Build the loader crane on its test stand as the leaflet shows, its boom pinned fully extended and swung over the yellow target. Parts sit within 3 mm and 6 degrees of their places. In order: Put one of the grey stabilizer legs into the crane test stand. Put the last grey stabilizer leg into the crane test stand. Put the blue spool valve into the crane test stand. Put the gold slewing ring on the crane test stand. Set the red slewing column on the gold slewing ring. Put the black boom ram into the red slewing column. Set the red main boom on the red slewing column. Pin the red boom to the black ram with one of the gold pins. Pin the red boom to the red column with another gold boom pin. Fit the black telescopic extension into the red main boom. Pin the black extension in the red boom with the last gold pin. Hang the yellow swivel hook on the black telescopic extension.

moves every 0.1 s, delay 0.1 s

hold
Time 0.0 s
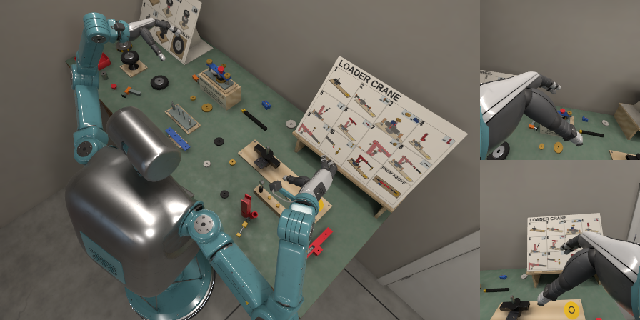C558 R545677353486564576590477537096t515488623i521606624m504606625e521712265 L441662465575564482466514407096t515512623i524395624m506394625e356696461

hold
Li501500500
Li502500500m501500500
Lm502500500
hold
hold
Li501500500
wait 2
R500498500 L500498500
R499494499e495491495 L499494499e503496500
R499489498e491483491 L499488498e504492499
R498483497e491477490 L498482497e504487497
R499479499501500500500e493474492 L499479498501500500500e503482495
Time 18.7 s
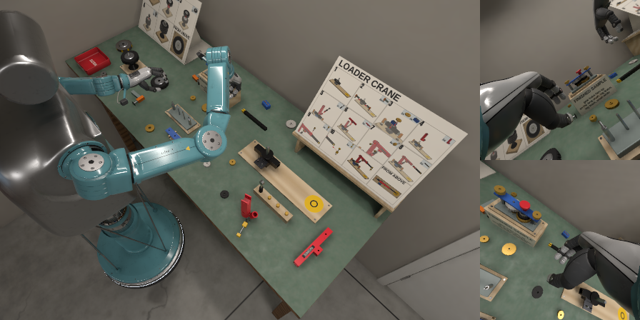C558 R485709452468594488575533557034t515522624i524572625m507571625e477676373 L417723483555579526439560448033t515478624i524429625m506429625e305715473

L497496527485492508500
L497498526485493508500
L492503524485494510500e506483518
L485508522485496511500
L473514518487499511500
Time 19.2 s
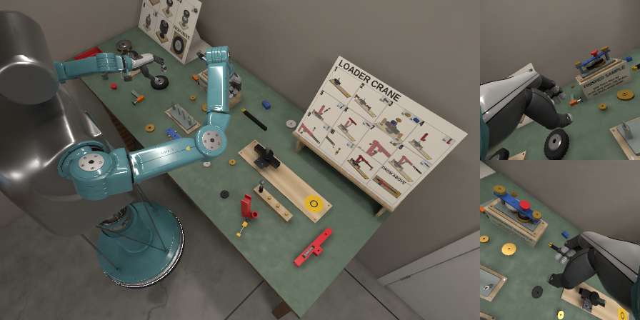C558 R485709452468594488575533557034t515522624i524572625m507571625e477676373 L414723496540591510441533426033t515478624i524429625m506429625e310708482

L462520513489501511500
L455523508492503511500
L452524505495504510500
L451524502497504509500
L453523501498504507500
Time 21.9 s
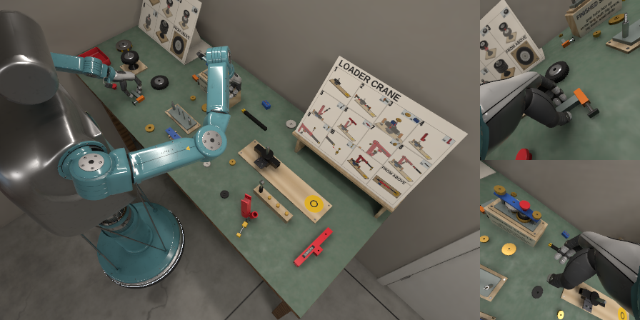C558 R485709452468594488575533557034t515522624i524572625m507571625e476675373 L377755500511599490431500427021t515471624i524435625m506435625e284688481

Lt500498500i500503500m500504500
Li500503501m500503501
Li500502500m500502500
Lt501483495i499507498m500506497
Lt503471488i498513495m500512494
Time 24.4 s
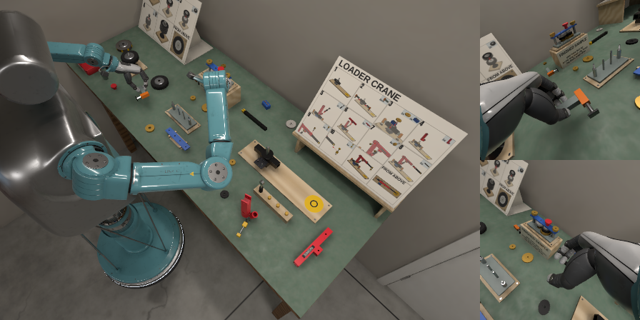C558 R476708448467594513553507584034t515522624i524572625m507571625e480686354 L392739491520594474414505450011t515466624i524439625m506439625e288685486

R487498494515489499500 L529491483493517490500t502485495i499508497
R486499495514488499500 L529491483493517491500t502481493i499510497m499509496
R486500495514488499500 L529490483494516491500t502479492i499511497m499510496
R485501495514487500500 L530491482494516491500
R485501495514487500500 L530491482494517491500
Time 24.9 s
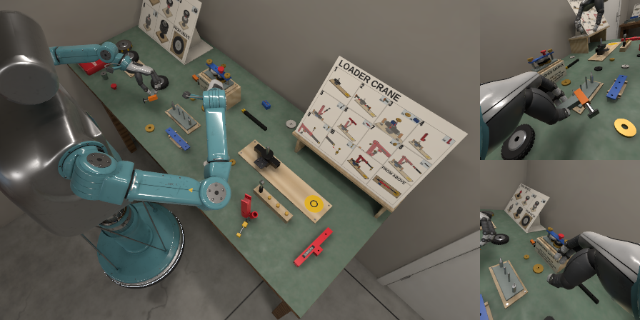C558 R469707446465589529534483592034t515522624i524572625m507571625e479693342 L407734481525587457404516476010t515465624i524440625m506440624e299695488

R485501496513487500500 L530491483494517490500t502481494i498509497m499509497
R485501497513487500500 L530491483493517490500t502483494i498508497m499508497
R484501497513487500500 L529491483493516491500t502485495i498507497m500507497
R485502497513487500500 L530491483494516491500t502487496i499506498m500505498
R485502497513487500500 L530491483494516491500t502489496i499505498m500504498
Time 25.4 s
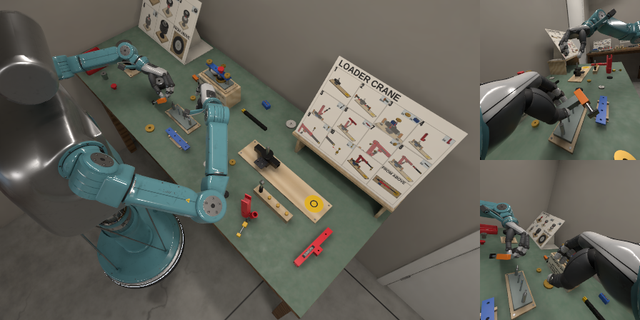C558 R461707444457581540512461591034t515522624i524572625m507571625e476698335 L423729472523576439405531503011t515465624i523440625m506440625e318706486

R485503498513487500500 L530491483494517491500t501490497
R486503498513487500500 L530491483494517491500
R486503498513487500500 L531491482494516491500t502487496i499507498m500506498
R485504498513486500500 L531491482494516491500t502484494i499508497m499507497
R487503499511488500500 L527492484495515492500t502483494m499508497
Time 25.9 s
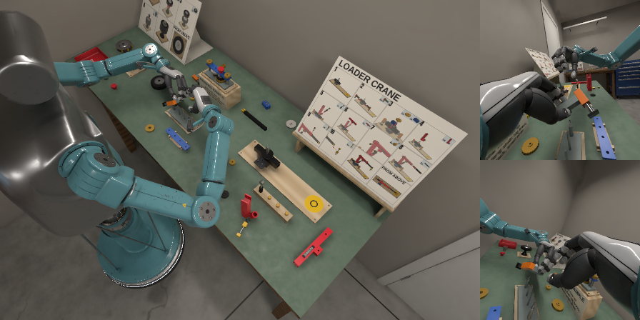C558 R453708443447570547492440580034t515522624i524572625m507571625e470706334 L439723462514565426416548526011t515466624i523439625m507439625e344710482

R490502499509491501500 L521493488496511494500
R494501499506494501500 L514496492498507496500i499509497
R496501500 L507498496t502482494
L502499499500501500500
hold
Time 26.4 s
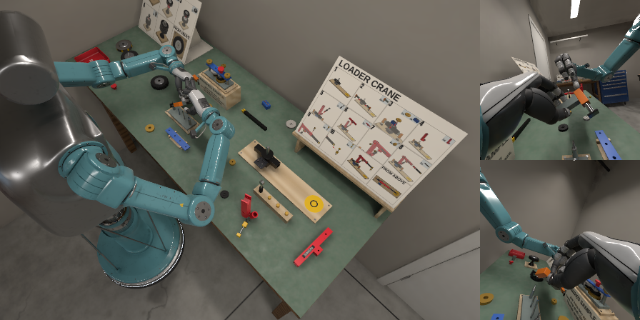C558 R449709443440564548483431571034t515522624i524572625m507571625e465712338 L446721457508561421425556536010t515465624i524440625m506439625e362706478

L500500500
Lt502484495
hold
R499501500 Lt502486495i498507498m500507497
R494507504501499499500 Lt502486495
R489513509501498498500 Lt502487496m500506498
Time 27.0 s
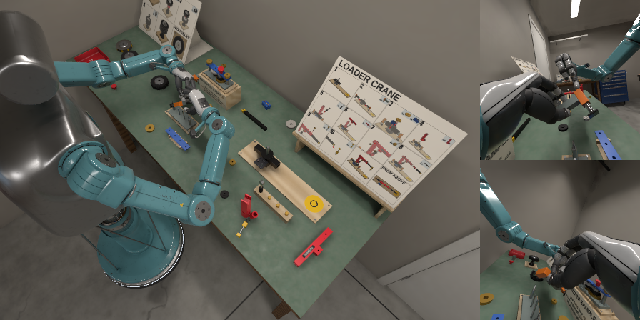C558 R448709443440564548483432571034t515522624i524572625m507571625e465712338 L447721457507561421425556536011t515466624i524440625m506439625e362706478

R486516512 Lt501488496i499506498m500505498
R487515511
R489511508
R492508505
R496504503
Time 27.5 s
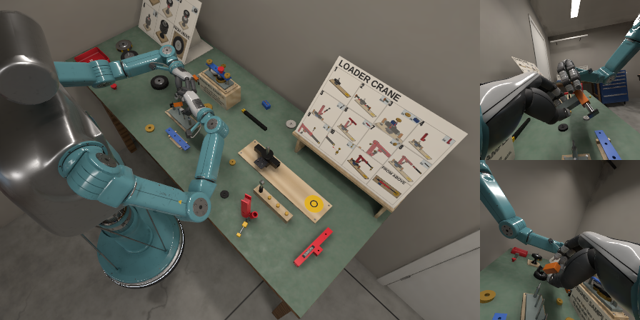C558 R442716448441565547481431570034t515522624i524572625m507571625e462715342 L446721457507561421425556536011t515466624i523439625m506439625e362706478

hold
hold
Rt500506500i500495500m500495500
Rt500511500i500489500m500490500
Rt500511500i500489500m500489500
Rt501510498i500496499m500496499
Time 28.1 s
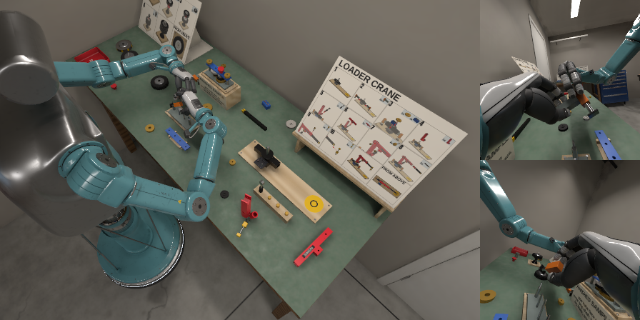C558 R441717449441565548481431570025t515527624i524567625m507567625e461716342 L446721457507561421425556536011t515466624i523439625m506439625e362706478

Rt503524491i498490496m499490495
Rt504533484i498485493m499486492
Rt504534483i497481493m499483492
R500500500t504534482i497481493m499483492
Rt504535481i497480492m498482491
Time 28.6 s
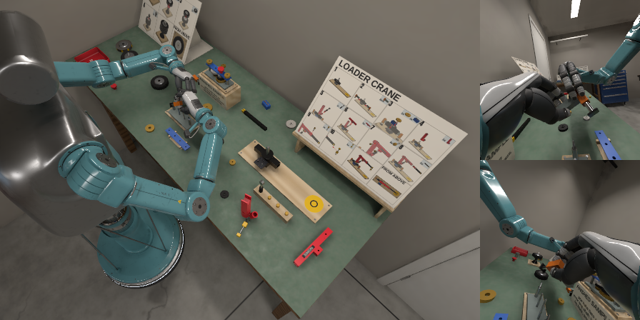C558 R441717449441565548481431570010t516536623i524561624m507561624e461716342 L447721457507560421425556536011t515466624i523439625m506439625e362706478

Rt504534483i498482493m498483492 Lt501487495i499507498m500506497
Rt503530485i497483493m499485493
Rt503528487i497486494m500487494
Rt502524490i498489496m499489496 Lt502483494i499508497m499508497
Rt502521491m498490495 Lt502480493i499510497m499509496
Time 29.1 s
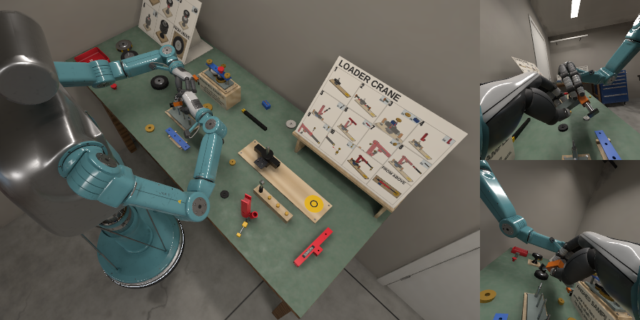C558 R441717449441565548481431570010t516536623i524561625m507560624e461716342 L446721457507560421425556536011t515466624i523440625m507440625e362706478

Rt501519493i498490497m498491496 Lt502479493
Rt501517494i498491497m499492496 Lt502484495i499507498m500507497
Lt500495498i499503499m500503499
Rt502518493 Lt500501500i499500500m500499500
Rt502520492i499490497m499491497 Lt500502500i500499500m500499500
Rt502522491i498489496m499490496 Lt500502500i500498500m500498500
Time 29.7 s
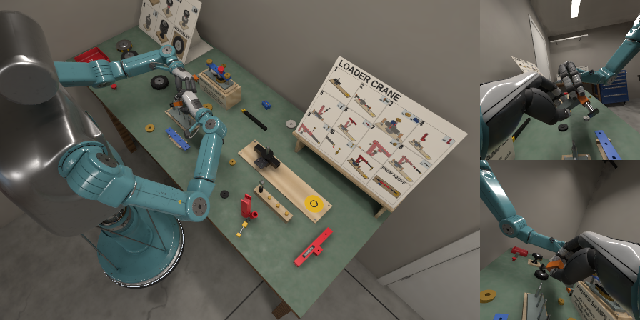C558 R441717449441565548481431570011t515535624i523561625m507560624e461716342 L446721457507560421425556536012t515467624i523439625m506439625e362706478

Rt502525490i498487496m499488495 Lt500502500i500497500m500497500
Lt500506500i500494500m500494500
Rt502524491 Lt500508500i500492500m500492500
Rt502523491i498488495m499489495 Lt500507500
Rt502520492i499490496m500490496
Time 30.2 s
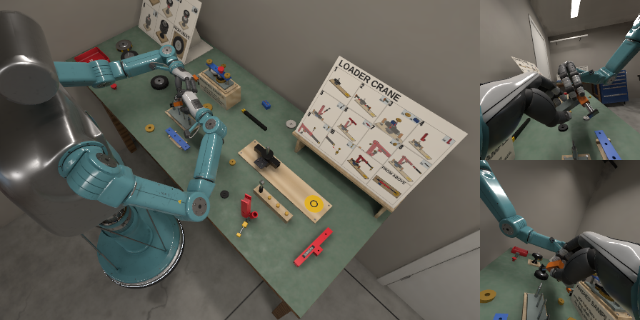C558 R441717449441565548481431570010t515535624i523560625m506560624e461716342 L446721457507561421425556536025t515473624i524433625m506433625e362706478

Rt502518494i499491497m500492497 Lt500502500
Rt501517494i499492497 Li500499500
Rt501516494 Lm500499500
Rt501515495i499493498m499492497 Lt500501500
Rm499493497
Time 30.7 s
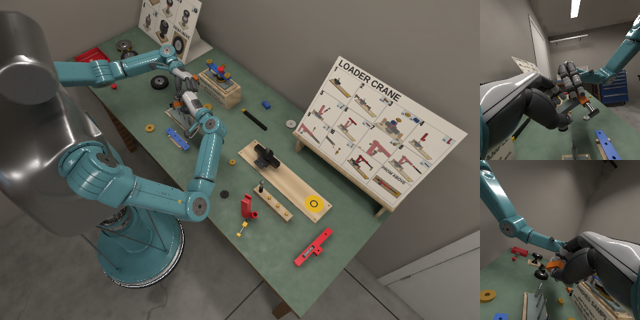C558 R441717449441565548481431570011t515535624i524560625m507561625e461716342 L446721457507561421425556536033t515477624i524429625m506429625e362706478

Rt501516495m499492497
Ri498492497
Rt501515495
Rt501514496i499493498m500493497 L499496506
Rt501513496i499494498m500494497 L498488516
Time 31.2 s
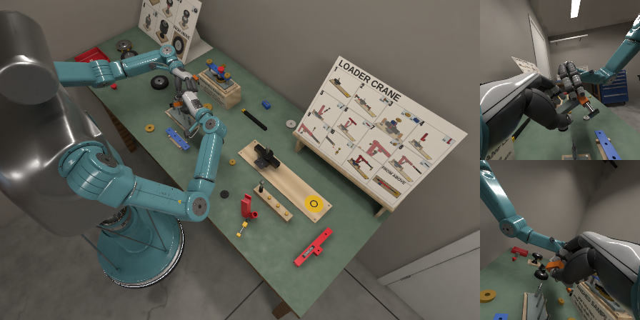C558 R441717449441565548481431570011t515534624i523560625m506560625e461716342 L446721457507561421425556536034t515478624i524429625m507428625e362706478

L498483522
Rt501512496 L498483522
R505501497499502499500i499495498m500495498 L499487516
R513502493495507498500e509492485 L499493509500501499500
R520504489492511496500t501513495i500494498e514486477
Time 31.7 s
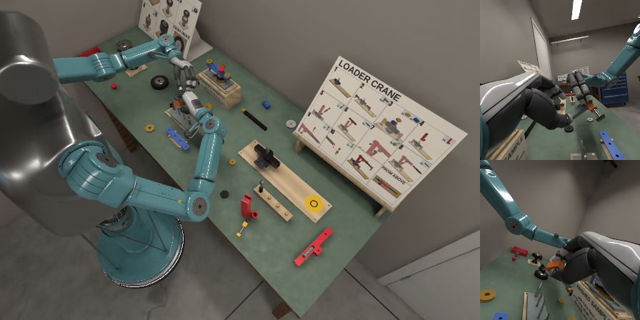C558 R442717448442566548481432571011t515534624i523560625m507560625e462716342 L446714466507560421425556536034t515478624i524429625m507428625e364700482

R524504487490513494500t501515495i499493498m499493497 L500500500500500500500
R525504488489515494500t501516494i499492497m499492496
R524504491489516494500t502518494i499491497m499491496
R523503494490516494500t502519493
R523503496490515494500t502521493i499490497m499490496
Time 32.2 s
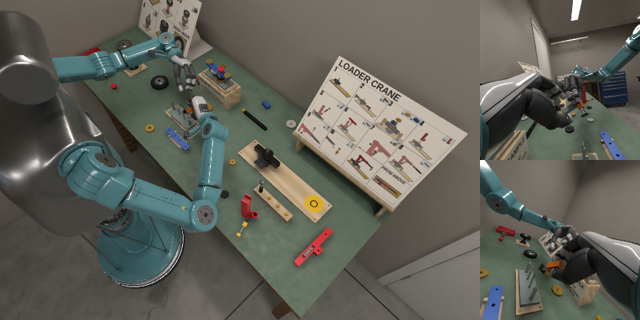C558 R453719443458577547493445583011t515534624i523560625m506560625e469707330 L445713467507560421426556536034t515478624i524429625m507428625e364700482

R522502498489515494500
R521502501489516494500t502520493
R520503504489516495500t502518493i498491497m500491496
R520504506490516495500t501515495i498493498m500493497
R520505506490517494500t501513496i498494498m500494497
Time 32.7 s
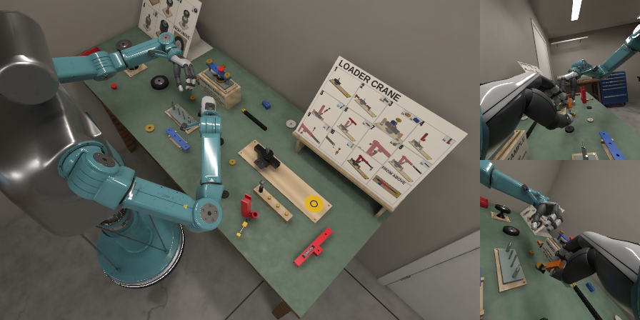C558 R467722442481590539515464592011t515535624i524560625m506560625e473703331 L445713467507560421425556536034t515478624i524429625m507428625e364700482

R521507505489517494500t501511496i499494498
R521509504489516495500
R522512502489516495500t501510497
R523514499489516495500t501513496
R524516496488515495500t502517494i499492497m499492496
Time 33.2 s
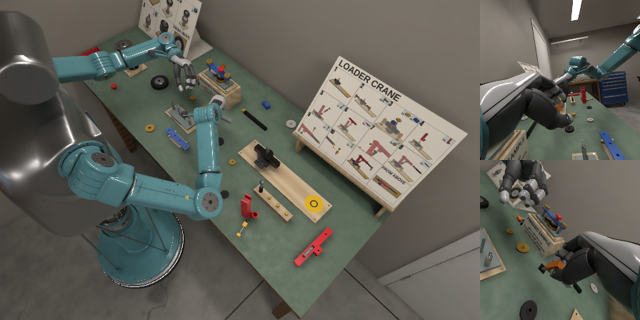C558 R479726444499597524539479590011t515534624i524560625m506560625e472704340 L445713467507560421425556536034t515478624i524429625m507428625e364700482

R525518493488515495500t502518494
R527520490488515495500
R528523487488515495500t502519493i498491497m500491496
R529524485488515495500t502520493
R526522485489513496500
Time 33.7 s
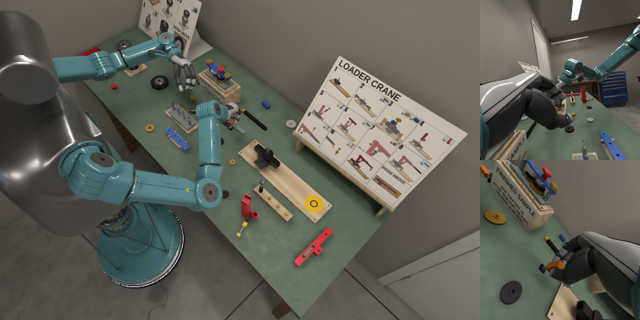C558 R493737439510599501562493579011t515534624i524560625m506560624e471704347 L445713467507560421425556536034t515478624i524429625m507428625e364700482

R521518486491510497500
R514512491494507498500
R507506495t502518493
R502501498499501499500
Rt501517494i499492497m499492497
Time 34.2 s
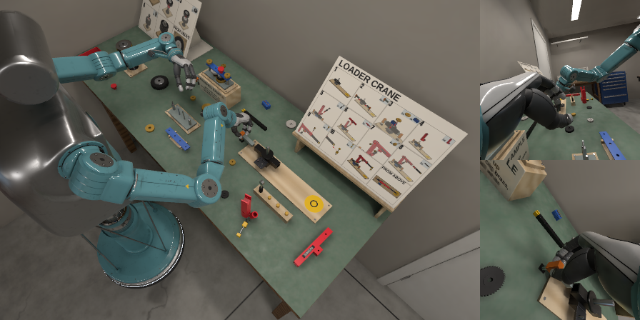C558 R502745432514598486573500568011t515535624i523560625m507560625e471704350 L445713467507560421425556536034t515478624i524429625m507428625e364700482

R500500500
hold
hold
R502500499497499498500
R505499497495499497500t502518494i499491497m500491496
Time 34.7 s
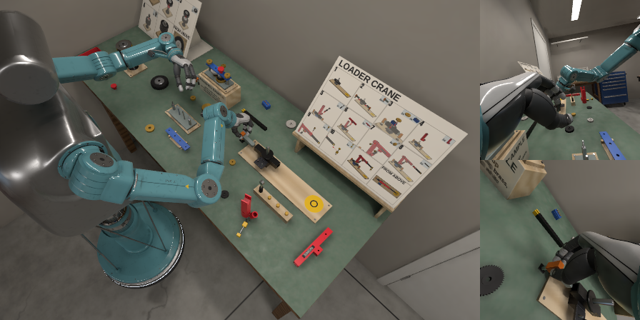C558 R503745432514598485573500568011t515535624i524560625m506561625e471704350 L445713467507560421425556536034t515478624i524429625m507428625e364700482

R505499496496499497500
R505499496
R504500495
R504500496t502517494i498492497
R503500497t502516495i498492498
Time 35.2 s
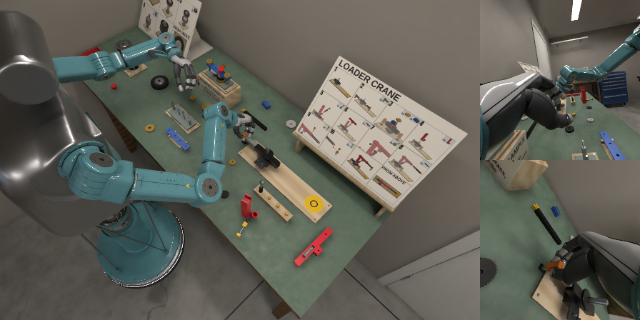C558 R505745430518596481572500569011t515535624i524560625m507561625e471704350 L445713467507560421425556536034t515478624i524429625m507428625e364700482

hold
Rt501515495
Ri499493498m499492497
Rt500513496i499494498m499493497
Rt500511496i499495498m499494497
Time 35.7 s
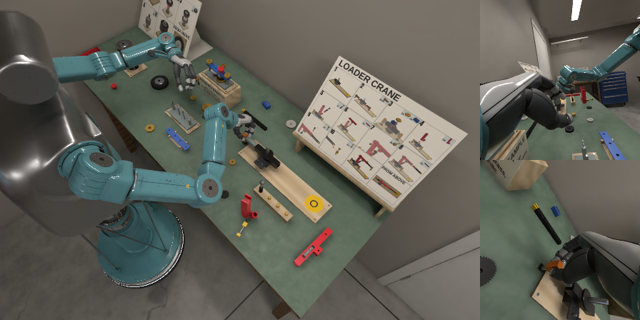C558 R505745430518597481572500569011t516534624i524560625m507561625e472704349 L445713467507560421425556536034t515478624i524429625m507428625e364700482

hold
R502500499t499509497m500494498
R500500500t500513496i499494498m500493497
R498500502t500518493i499492497m499491496
R497500503t501519493
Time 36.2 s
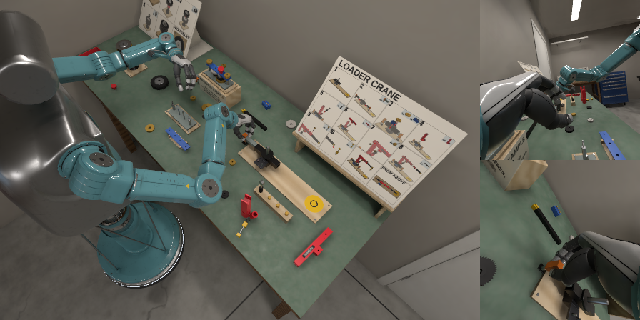C558 R505745430518596481572500569011t516534624i524560625m507560625e471704350 L445713467507560421425556536034t515478624i524429625m507428625e364700482

R497499504
Rt501519493i498491497m500490495
Rt501520493
R500500500
hold
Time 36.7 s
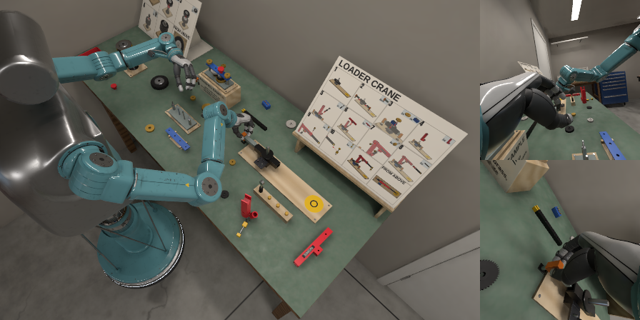C558 R504745431518596481573500569011t515535624i524560625m507560625e471704351 L445713467507560421425556536034t515478624i524429625m507428625e364700482

hold
R500500500499501499500
R500500499499503498500t501519493m499490496
R501500498499503498500
R502500496t501518494i499492497m499491496
R504500496
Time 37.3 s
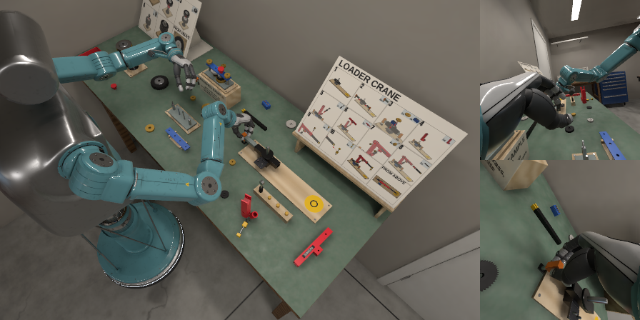C558 R504745431519596479574500567011t515535624i523560625m507560625e471704351 L445713467507560421425556536034t515478624i524429625m507428625e364700482

R504500496t501517494
Ri499492498
R501499499
hold
Rt500516495i498493498
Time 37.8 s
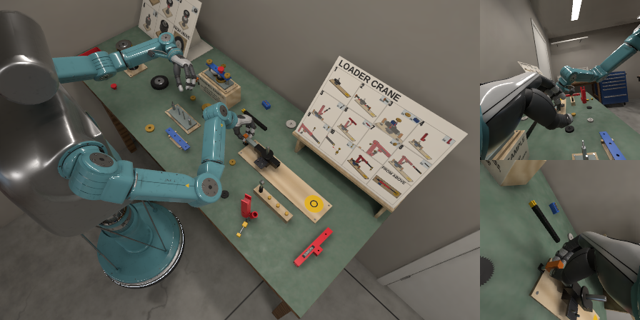C558 R506745429519596479575500567011t515534624i524560625m507560625e471704350 L445713467507560421425556536034t515478624i524429625m507428625e364700482

Rt500514496m499492497
R500500500t500513496i499494498m499493497
Rt500512496
R502500497t500510497i500496499m500494498
R507500493m500495498
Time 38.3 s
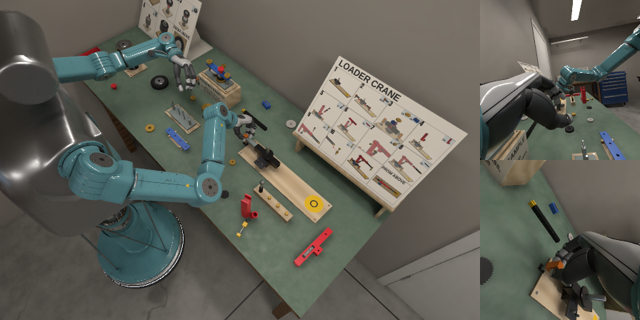C558 R506745429519596479575500567011t515534624i524560625m506560625e471704350 L445713467507560421425556536034t515478624i524429625m507428625e364700482

R510500489t500509497
R511500488501500500500
R510499489t500508498i499497499m500495498
R508499491
R505500494t500510497i499496498
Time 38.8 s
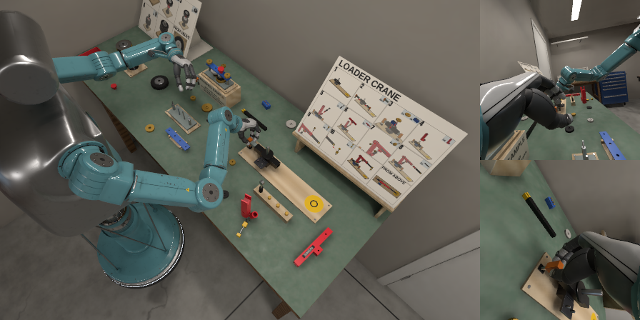C558 R510744424519596480575499567012t515534624i524560625m506561625e472703345 L445713467507560421425556536034t515478624i524429625m507428625e364700482

R502500498
Rt500509497
Rt500511496i499495498m500494497
Rt501514495i499494498m500492496
Rt501517494i499492498m499491496
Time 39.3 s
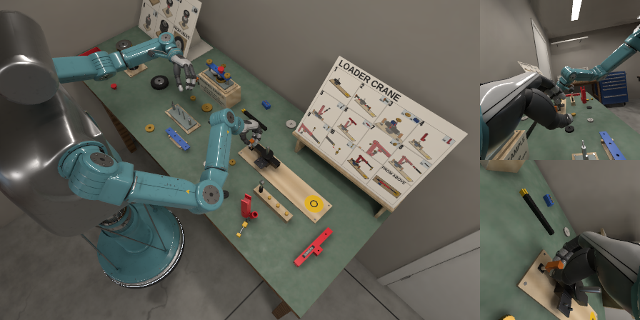C558 R512744423519596480575499567011t515534624i523560625m507560625e473703344 L445713467507560421425556536034t515478624i524429625m507428625e364700482

Rt501520492i499491497m499490495
Rt501516495i499493498m499492497
Rt500505499i500498499m500497499
Rt500499500i500501500m501500500
Rt500499500i500502500m501501500
Rt500498500i500502500m500502500
Rt500498500i500503500m500503500
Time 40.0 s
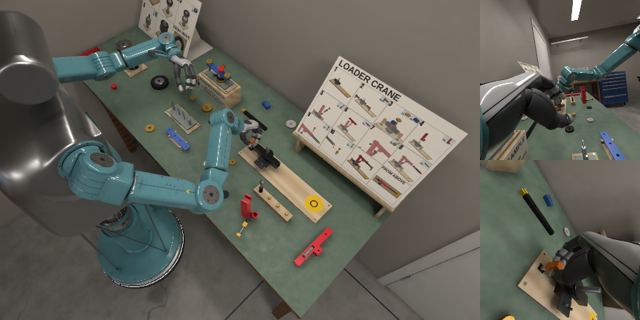C558 R512744423519596480575499567014t515532624i524561625m507561625e473703344 L445713467507560421425556536034t515478624i524429625m507428625e364700482

Rt500494500i500506500m500506500
Rt500491500i500508500m500508500
hold
Rm499504500
hold
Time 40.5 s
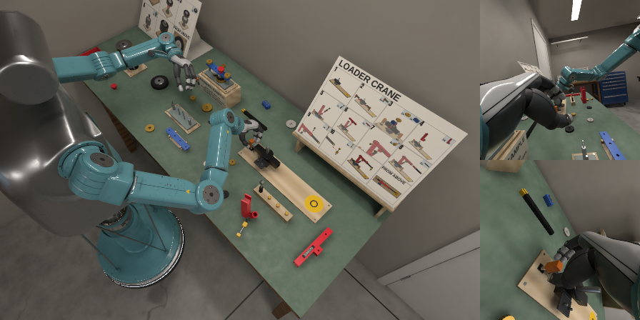C558 R512744423519596480575499567031t515524624i524569625m507570625e473703344 L445713467507560421425556536034t515478624i524429625m507428625e364700482

hold
Ri500501500
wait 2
R498488502e504494501 L498494507505500499500
R495476504e506491504 L495488515511501498500
R494468505501501499500e506490506 L492483521516502497500
R494466505e506490506 L491482523518502496500
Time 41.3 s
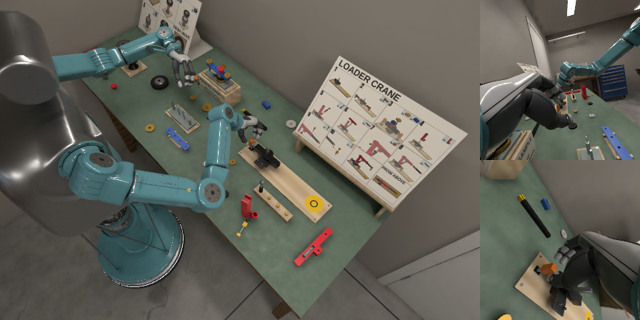C558 R511740424520596480575499567034t515522624i524571625m506571625e474701345 L445711470508566425426554540034t515478624i524429625m507428625e364698484

R496459503503500500500 L491481523518502496500
R498453501506499501500 L491482523519502496500e492478515
R499448499508499501500 L491482524519502497500e492477514
R499447498509499501500 L491482523519502497500e492479512
R499447498509499500500 L491482523519501496500
